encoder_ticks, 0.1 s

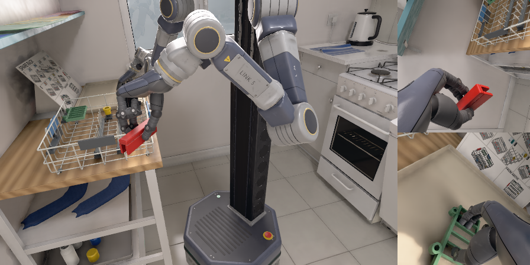R joints 80 37 31 55 20 -83 -84, 151 -695 840, 2 0 -100, 91 -41 2, 42, tips 15 19 124, 24 76 125, 6 76 125, -9 40 64, -21 39 57. L joints 54 39 -49 114 56 -89 -42, 478 189 1079, 35 8 -93, -48 87 -11, 15, tips 16 -31 124, 25 -59 126, 6 -61 125, -10 -43 56, -22 -41 51. Torso joints 668. Base. Camera 648 627 1328, -52 -69 -50, -78 62 -6
2957,2468,2398,2672,2274,1108,1093,42,15,19,124,24,76,125,6,76,125,-9,40,64,-21,39,57,2659,2491,1488,3349,2680,1041,1575,15,16,-31,124,25,-59,126,6,-61,125,-10,-43,56,-22,-41,51,668,0,0,2048

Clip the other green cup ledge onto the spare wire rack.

2958,2469,2398,2670,2274,1109,1092,27,16,32,122,23,68,124,6,69,123,-10,40,61,-20,40,55,2659,2492,1488,3350,2680,1041,1576,0,19,-53,117,22,-46,121,6,-54,122,-10,-43,56,-21,-41,52,668,0,0,2048
